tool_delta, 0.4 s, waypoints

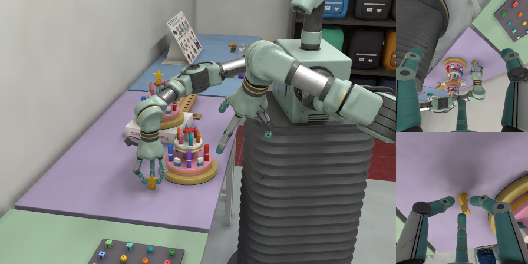R -152 785 1299, 0 100 0, 85 0 52, 33, tips 0 -24 147, 22 13 147, -21 12 147. L 102 489 1045, -20 91 38, -55 22 -81, 142, tips 0 82 147, 71 -41 147, -71 -41 147. Base. Camera 831, 0 43 90, 100 -1 0

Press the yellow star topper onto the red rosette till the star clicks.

R500500500500500500484t500509500i493496500m508495500 L500500500 B500500500
